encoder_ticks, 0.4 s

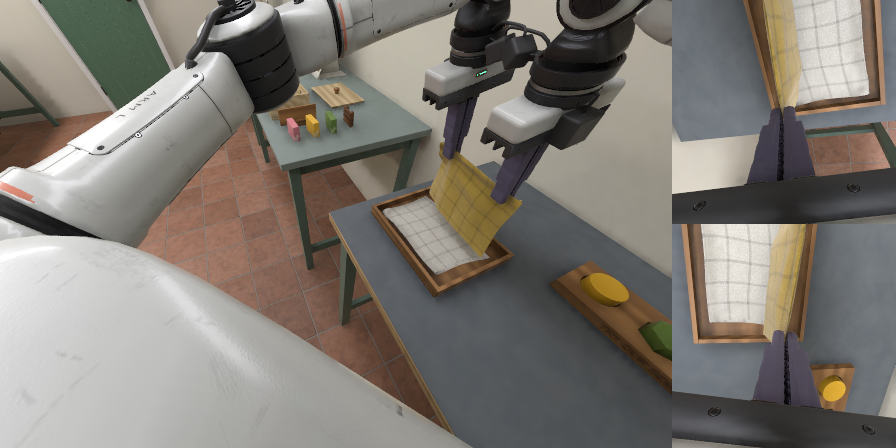R joints 107 14 -90 78 93 -101 15, 527 -72 183, 17 -15 -97, 73 -65 23, 2. L joints 102 7 -85 51 95 -90 -88, 618 30 184, 17 -16 -97, -72 65 -23, 2. Torso joints 328. Base. Camera 138 38 443, 56 31 -76, 48 -88 0
3267,2205,1021,2939,3103,902,2219,2,3208,2130,1083,2623,3127,1029,1051,2,328,0,0,2048

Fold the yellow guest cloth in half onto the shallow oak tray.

3265,2213,993,2928,3034,925,2158,0,3191,2115,1091,2599,3093,1103,1076,0,328,0,0,2048
